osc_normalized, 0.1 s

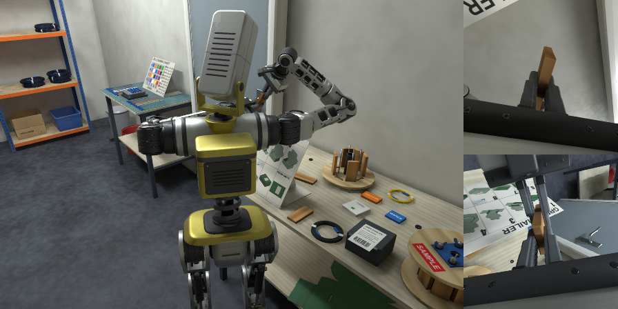R 380 -221 1212, 50 29 -82, 71 41 57, 11. L 406 -205 1169, 50 -87 0, 71 41 57, 11. Base. Camera -932 86 1620, 88 -11 -46, -13 -99 -2

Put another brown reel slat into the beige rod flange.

[0.000, 0.000, 0.000, 0.000, 0.000, 0.000, 1.00, 0.000, 0.000, 0.000, 0.000, 0.000, 0.000, 0.07, 0.000, 0.000, 0.000]
